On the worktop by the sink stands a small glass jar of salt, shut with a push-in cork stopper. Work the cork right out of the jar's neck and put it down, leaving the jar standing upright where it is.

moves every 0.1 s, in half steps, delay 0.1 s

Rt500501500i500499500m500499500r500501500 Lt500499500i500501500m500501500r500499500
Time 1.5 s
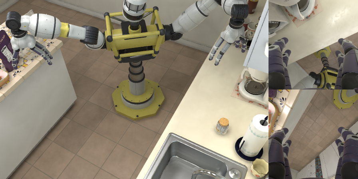C550 R312817584500600500599500513202t529383735i529616735m471616735r471384735e412788613 L647824592500600500413500451202t529617735i529383734m471383734r471617734e651779703

R500496484504502507500t500512500i500488500m500488500r500512500e507502499 L492498494500500497500t500488500i500512500m500512500r500488500
R500490463510508518500e515516487 L482498482500502494500t500488500i500512500m500512500r500488500
R499482435519512531500t500510499i500490499m500490499r500510499e523542465 L467498468501504489500t500490500i500511500m500511500r500489500e477490464
R497478413527516543500t500506499i500490499m500490499r500510499e521566445 L459500456503506485500t500494500i500511500m500511500r500489500e477496451
R500478402527518550500t500505500i500489500m500489500r500511500 L457500453503506485500t500495500i500511500m500511500r500489500e470492449
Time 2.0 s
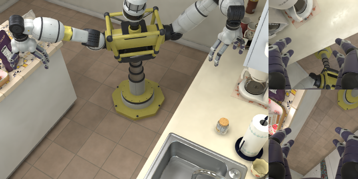C550 R311814575485598510599514507180t529397734i529602735m471602735r471398735e415792609 L643823588505600501412505453180t529603735i529397735m471397735r471603735e649777700

R505480401526516554500t500506500i500488500m500488500r500512500 L455500454500506487500t500495500i500511500m500511500r500489500e472496453
R511484406521514556500t500508500i500488500m500488500r500512500 L461502457498508489500t500493500i500511500m500511500r500489500e488508455
R517484409520512557500t500508500i500488500m500488500r500512500 L466504461498508489500t500492500i500511500m500511500r500489500e501518455
R522488410518510558500t500508500i500488500m500488500r500512500 L469504461497508490500t500492500i500511500m500511500r500489500e505522456
R525492413518508558500t500508500i500488500m500488500r500512500 L472506464495508491500t500492500i500511500m500511500r500489500e509524461
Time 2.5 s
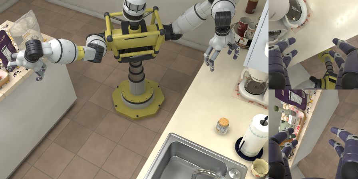C550 R312807552445576534581558500149t529409734i529583734m471583734r471417734e419812595 L633823576518598500411516458150t529592735i529416735m471416735r471584735e643778686

R529492417517506559500t500509500i500495500m500495500r500505500 L474506467496508493500t500491500i500512500m500512500r500489500e507522465
R533492422515504561500t500510500i500496500m500496500r500504500 L478506469495506494500t500491500i500512500m500512500r500488500e504518468
R537496423515504561500t500510500 L481508469495506494500t500491500i500512500m500512500r500488500e503518473
R543500424515502561500t500500501i500495500m500495500r500505500 L482510470493508495500t500490500i500512500m500512500r500488500e505516478
R550500423514500562500t500506501i500484500m500484500r500516500 L482510470493510495500t500490500i500512500m500512500r500488500e506512482
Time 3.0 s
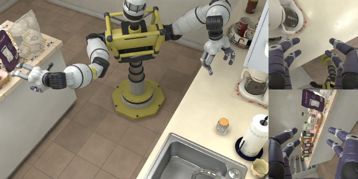C550 R319803532419534547541591506125t529424734i529574734m471574734r471426734e424837585 L627825567525597495409522463118t529577735i529434735m471434735r471566735e644783677

R554502427514498562500t500502500i500496500m500496500r500504500 L487510472493508495500t500490500i500512500m500512500r500488500e504510486
R556502431514496562500t500512499i500491500m500491500r500509500 L488510474492508497500t500489500i500512500m500512500r500488500e503506492
R562506431514494562500t500501499i500509500m500509500r500491500 L489510475492508499500t500489500i500505500m500505500r500495500e506506498
R570506434515492564500t500499500r500492500 L493512474492508499500t500488500i500505500m500505500r500495500e508506501
R576506438515490564500 L495512475490508498500t500488500
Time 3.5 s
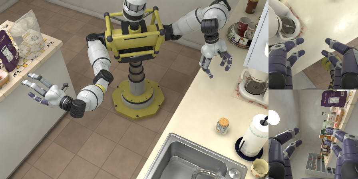C550 R334801514413483545489598516113t529429734i529568735m471568735r471432735e428864580 L624827560528595488408523469085t529560735i529449735m471449735r471551735e644785673

R581508441514486562500 L495512475489510499500t500498499i500506499m500506499r500494499
R587510441514484562500 L498512476489510499500t500492498i500515497m500515497r500485497
R595512445514482562500 L502514477490510501500t500496499i500504499m500504499r500496499
R601516445517482562500 L500514476487510500500t500490499i500508499m500508499r500492499
R609516449518480561500 L503514476486510502500t500500501i500491502m500491502r500508502
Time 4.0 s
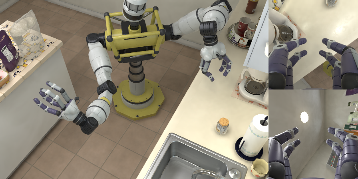C550 R357801498429436530439577519121t529427735i529573734m471573734r471427734e430895581 L623831553528593478406522475062t529548734i529460733m471460733r471541733e646786674

R611514455517478559500 L503512479487508503500
R619516458518474558500 L505512478487508503500i500492501m500492501r500508501
R627520457520472557500e472614535 L506516476486510502500
R631522462521474556500e465604536 L506516476486510502500
R632520466520472554500e452594533 L507512478485510505500e537528513
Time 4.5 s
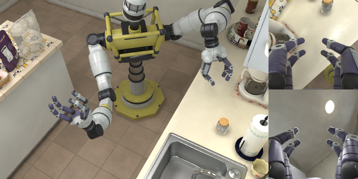C550 R389803485463407506408538509121t529427735i529573734m471573734r471427734e427924588 L624835546525590465404519480070t529548734i529452735m471452735r471548735e652790676

R630522470522472550500e445586531 L506512476485510505500
R634524475522474547500e441576530 L512516477487508503500
R633524480523474546500e436566526 L512514477487508503500
R633526483524472543500e430554523 L509510477487508503500
R634528485524474540500e428542517 L509512477487508506500
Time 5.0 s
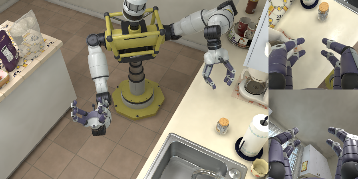C550 R424808477501401484401501488121t529427735i529573734m471573734r471427734e417943596 L626838539520586453402514485070t529548734i529452735m471452735r471548735e660796679

R636528486524474540500e424530510 L509510477487508506500
R636528489525474539500 L509510477487508503500
R635528492526476536500 L508508475487508503500
R634532496526478533500 L508506475487506503500
R633534502527478532500 L509508474488506505500
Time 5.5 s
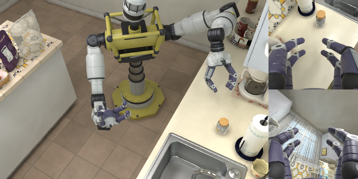C550 R461816474533412467409479464121t529427735i529573734m471573734r471427734e403950598 L628840532513581443401510491070t529548734i529452735m471452735r471548735e666802681

R633536504527478532500 L506508474488506505500
R631538506528480529500 L508506472488506505500
R628542508528482529500 L506504471487506503500
R630544513529482528500 L505502469487506503500
R629546515531482526500 L502502469488506505500
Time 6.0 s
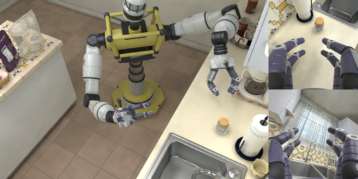C550 R496826474557431456422473443121t529427735i529573734m471573734r471427734e391945595 L629841524508576435400506495070t529548734i529452735m471452735r471548735e670807682

R632548518531484526500 L503502466488506505500e513522494
R632550521531486526500 L503502463490506503500e511522491
R627550522529486525500 L500500463489504502500e508518491
R630548525531486524500 L497496463489504502500
R630548525531488524500e488380455 L499494462490504503500
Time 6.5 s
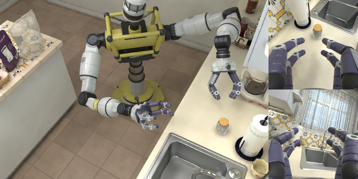C550 R531839479573454449435478428121t529427735i529573734m471573734r471427734e386931588 L629841514503570429400503499070t529548734i529452735m471452735r471548735e672811680

R630548528532492525500e501372455 L496494459490504503500
R627544528531494524500e519368457 L493494458491504502500
R632542531531494524500 L492492457491504502500
R635538531532496525500 L492488454491504502500
R631534530532498525500e566356475 L492490454493504501500
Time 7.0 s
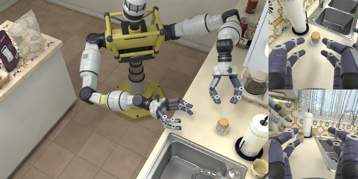C550 R565852485581480444442488420121t529427735i529573734m471573734r471427734e394909579 L627839503498566425400500503070t529548734i529452735m471452735r471548735e670812674

R627530528531498524500e578358483 L488488455493504501500
R614524526528500521500e581370493 L487486461
R598516522523502517500e578386502 L491490465494500500500
R577508519516502515500e566406506 L491488471494502500500
R553506513513502512500 L494494481
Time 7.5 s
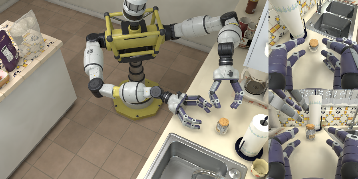C550 R595860491581504442442499418121t529427735i529573734m471573734r471427734e415883577 L624836492496563423400500506070t529548734i529452735m471452735r471548735e665812666

R529504506509500508500 L497498487
R512500505
R501500502501500504500
hold
hold
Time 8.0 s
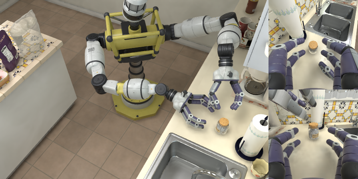C550 R601861492581511442442500419121t529427735i529573734m471573734r471427734e423874578 L624835490495562422400500506070t529548734i529452735m471452735r471548735e664812664

hold
R515512490 L498504483
R533524477 L497510463
R549532465 L497522447
R551528458e569496519 L498526449e480514459
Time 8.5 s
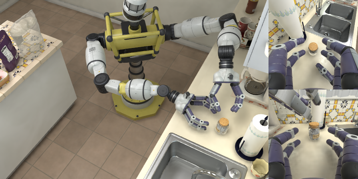C550 R605864489581512442442500418121t529427735i529573734m471573734r471427734e427873579 L624836485495563422400500506070t529548734i529452735m471452735r471548735e662812661

R553520460e576484524 L498526454
R552514463 L497530460
R544510468 L500532469
R535502473 L500526479
R523498483 L500512487
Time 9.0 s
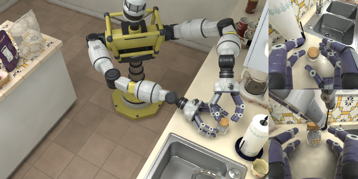C550 R618868480581511443443500418121t529427735i529573734m471573734r471427734e446869585 L623844475495563423400500506070t529548734i529452735m471452735r471548735e657816652

R515498490 L499508493
hold
hold
hold
R502500499500500500500 L499498498
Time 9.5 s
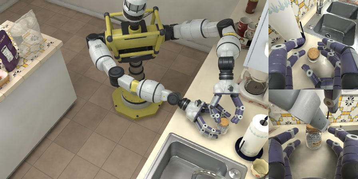C550 R621868478581511442442500419121t529427735i529573734m471573734r471427734e453867588 L623846473495562422400500506070t529548734i529452735m471452735r471548735e657816651

hold
R500500500
hold
hold
Rm500488500r500512500
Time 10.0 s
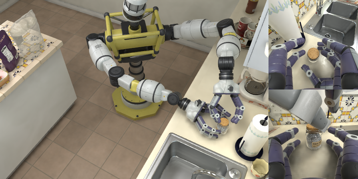C550 R621868478581511442442500419121t529427735i529573734m471573734r471427734e453866588 L623846473495562422400500506070t529548734i529452735m471452735r471548735e656816651

Rm500490501r500510501
Rm500487499r500513499
Rm500487499r500513499
Rm500487499r500513499
Rm500487498r500513498
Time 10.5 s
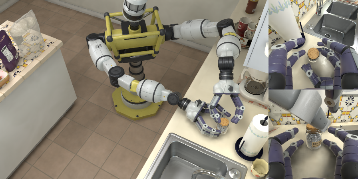C550 R621868478581511442442500419121t529427735i529573734m471556734r471445734e453866588 L623846473495562422400500506070t529548734i529452735m471452735r471548735e656816651

Rm500488498r500512498
Rm500488498r500512498
Rm500488497r500512497
Rm500488497r500512497
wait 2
L500508503t500488500i500512500m500512500r500488500
L500516503
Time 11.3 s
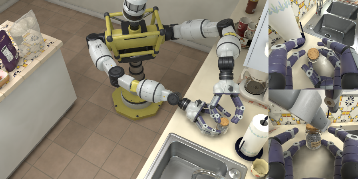C550 R621868478581511442442500419121t529427735i529573734m471546732r471456732e453866588 L623846473495562422400500506070t529548734i529452735m471452735r471548735e656816651

L500516500t500488500i500512500m500512500r500488500
L500512500t500488500i500512500m500512500r500499500
Lt500488500i500512500m500500499r500501500
L500510500t500488500i500512500m500499499
Lt500500499i500502499m500506498r500495499
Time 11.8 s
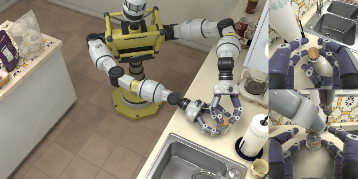C550 R621868478581511442442500419121t529427735i529573734m471546732r471456732e453867588 L623847474495562422400500506031t529527735i529471735m471463735r471541735e657817652

Lt500497497i500508496m500517496r500485496
Lt500490494i500517492m500528492r500475492
Lt500483493i500524489m500536488r500466488
Li500518492
Lt500494498i500509496
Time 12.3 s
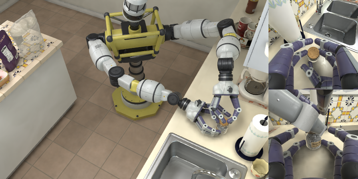C550 R621868478581511442442500418121t529427735i529573734m471546732r471456732e453866588 L623849474495562422400500506000t529513729i529491727m471463734r471540734e657817651

Lt500500501i500501500m500527492r500474492
Lt500506502i500493503m500519495r500482495
Lt500511504i500485506m500511498r500491498
L500500500500494500500t500509503i500488505m500512498r500490498
L500498500500488500500t500497499i500504498m500524493r500478494
L497496500500484500500t500485494i500521491m500535488r500466489
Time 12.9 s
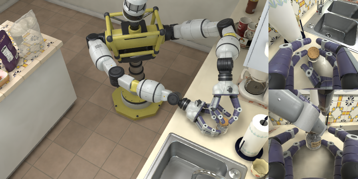C550 R621868478581511442442500419121t529427735i529573734m471546732r471456732e453866588 L623849474497562422400500504018t529523733i529479732m471463735r471540735e657816651

L499494498500482500500i500520491m500535487
L499492498500482500500i500511495
L500488500500482500500t500500499i500501500m500528491r500474492
L500486500500482500500t500506502i500492503m500519494r500482495e478482493
L500482500500486500500t500511504i500484506m500511498r500491498e479484491
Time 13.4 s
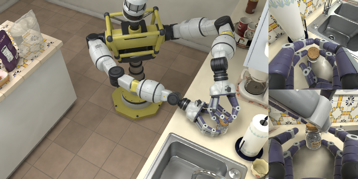C550 R621868478581511443442500418121t529427735i529573734m471546732r471457732e453866588 L623847473509562422401500489000t529514729i529491727m471463735r471540735e652810651

L498480501500492500500t500508503i500487504m500512497r500490497e482484494
L498478501t500496499i500504498m500524493r500477494e489490496
L501478502t500485494i500521491m500535487r500466489
L502482499t500486494m500535487
L499490498t500493497r500466489
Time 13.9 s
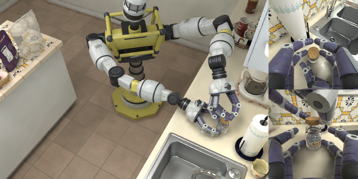C550 R621868478581511442442500418121t529427735i529573734m471546732r471456732e453866588 L624842474513562423401500483000t529513729i529491727m471464735r471540735e648807650

L500496500t500501500i500501500m500527491r500473492
Lt500506502i500492503m500519494r500482495
Lt500511504i500485506m500510498r500490498
Lt500512504i500483506m500507498r500494499
Lt500501500i500499500m500517495r500483495
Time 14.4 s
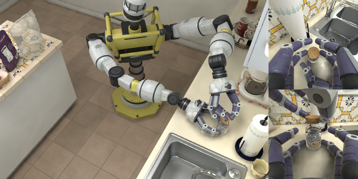C550 R621868478581511442442500418121t529427735i529573734m471546732r471456732e453866588 L623841474513562423401500484015t529521732i529481731m471463735r471541735e648807650

Lt500488495i500516493m500529490r500471491
Lt500482493i500524490m500535487r500465488
Lt500488496i500516494
Lt500496498i500507497m500533488r500466489
Lt500502501i500499501m500525492r500475493
Lt500507503i500491504m500517496r500483496
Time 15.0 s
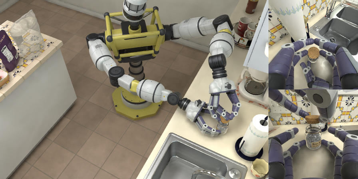C550 R621868478581511442442500418121t529427735i529573734m471546732r471456732e453866588 L623841474513562423401500484000t529513728i529492727m471464735r471540735e648807650

Lt500512504i500483506m500508498r500492498
Lt500507502i500490503m500514496r500486497
Lt500494498i500508497m500526492r500474493
Lt500484494i500522490m500535487r500465488
Lt500487495i500519492
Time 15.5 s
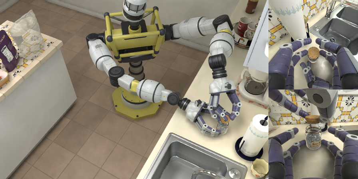C550 R621868478581511442442500418121t529427735i529573734m471546732r471456732e453866588 L623841474513562423401500484006t529518730i529486729m471464735r471540735e648807650

Li500509496
Lt500499499i500502499m500529490r500471491
Lt500504502i500495503m500521494r500479495
Lt500510504i500487505m500513497r500487497
Lt500512504i500483506m500508498r500492498
Lt500501500i500499500m500520494r500480495
Lt500488495i500516493m500531489r500468490
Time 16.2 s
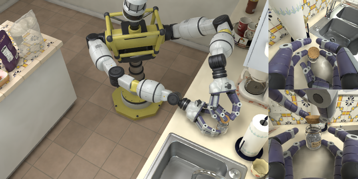C550 R621868478581511442442500418121t529427735i529573734m471546732r471456732e453866588 L623841474513562423401500484020t529524733i529478732m471464735r471541735e648807650

Lt500483493i500522490m500535487r500465488
Rm500492498r500508498 L501498502t500490496i500514494m500534488r500466489
Rm500498500r500502500 L508492512t500502501i500499501m500525492r500473493
Rt500499500i500501500m500501500r500499500 L512484524t500515504i500483506m500511497r500486497
Rt500496500i500504500m500503500r500497500 L519480534t500522506i500474508m500502500r500494500
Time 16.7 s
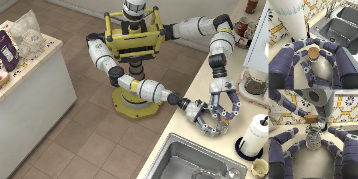C550 R621868478581511442442500418121t529427735i529573734m471546732r471455732e453866588 L624840475513562423401500483000t529515729i529491727m471464735r471540735e649807651

R498500501t500494500i500506500m500507500r500494500 L523482539i500477506
R488498510t500496500i500504500m500523501r500476501 L528488545m500503499r500492499
R469496522t500501500i500499500m500523502r500475502 L530492551m500505498r500491498
R442490540t500505500i500495500e405528460 L530500553i500499500m500506498r500490498e539508543
R423482555e381528457 L530508551m500507498r500490498e541512541
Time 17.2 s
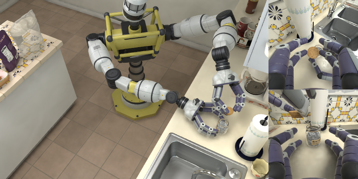C550 R616867481580512442441500419128t529423735i529577735m471569734r471432734e447869586 L631836487513561422401500483044t529535735i529465734m471461735r471539736e656805661

R409478565m500502500e368524460 L530522548m500508498r500490498e540514540
R408472568i500499500e373514469 L526532546m500510498r500489497e538516538
R416472565e390502479 L522546541m500511498r500489497e537522534
R423476555r500499501e403494486 L523562536m500512497r500488497e535524531
R445480540e430488492 L519568528m500513497r500488497e531526524
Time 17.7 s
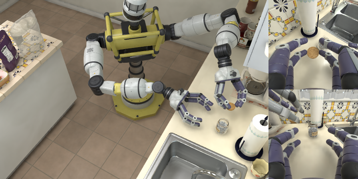C550 R593861497580511441441500420121t529427735i529573735m471572734r471428734e417876577 L638844499513561422401500484044t529535735i529465734m471460736r471538735e667809673

R465486527e455488497 L514574522t500499500m500514497r500487497e527528516
R485492513 L512578516r500486496e522526510
L506572510m500515496e518524506
L502560506m500516496r500485496e511518501
L500548503m500517496r500484496e509516498
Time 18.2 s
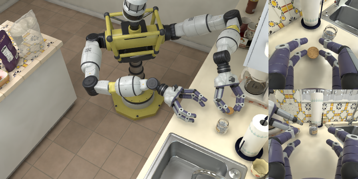C550 R587858502581511442442500419121t529427735i529573735m471573734r471427735e406875575 L641863504513561422401500483043t529534735i529465734m471461735r471538735e675816678

L500534503m500518495
L501522502m500519495r500483495
R498500501 L501510502
Lm500520495r500482495
Lm500521494r500481495
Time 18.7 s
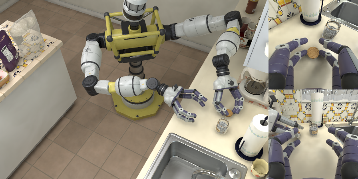C550 R586858502581511442442500419121t529427735i529573735m471573734r471427735e406875575 L641869504513562422401500484043t529534735i529465734m471461735r471538735e676819678

hold
Lt500508500i500493500m500514495r500488495
Lt500513500i500488500m500508495r500494495
Lm500506495r500496495
R500500500 Lm500504497r500496497
Lm500502498r500497498
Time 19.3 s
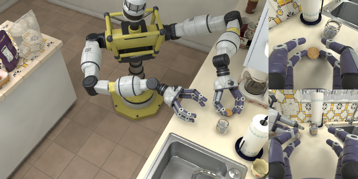C550 R586858502581511442442500418121t529427735i529573735m471573734r471427735e406875575 L641869504513562423401500484065t529546735i529455734m471462733r471540733e676819678

Li500499500m500501499r500498499
Lm500499500r500499500
Lm500498501r500501501
Lm500497501r500502501
Lm500496501r500503501
Lm500495502r500505502
L500496500m500495502
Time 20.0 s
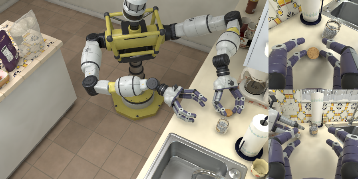C550 R586858502581511442442500418121t529427735i529573735m471573734r471427735e406875575 L641869504513562423401500484068t529547735i529453734m471458733r471542733e676819678

L500482500m500497501r500503501
L500464503
L498446507r500501500
L498434513
L497428515e494480511
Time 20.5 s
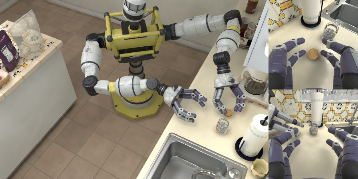C550 R586858502581511442442500418121t529427735i529573735m471573734r471427735e406875575 L641863505513562422401500484068t529547735i529453734m471453735r471546734e675817679

L496428520e494482511
L496438520e494482511
L496452517e495486510
L499472508
hold
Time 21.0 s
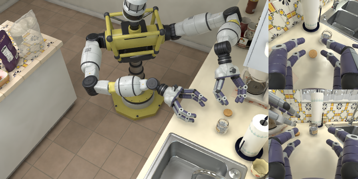C550 R586858502581511442442500418121t529427735i529573735m471573734r471427735e406875575 L640846509512562423401500484068t529547735i529453734m471453735r471547734e674812682

hold
hold
hold
hold
hold
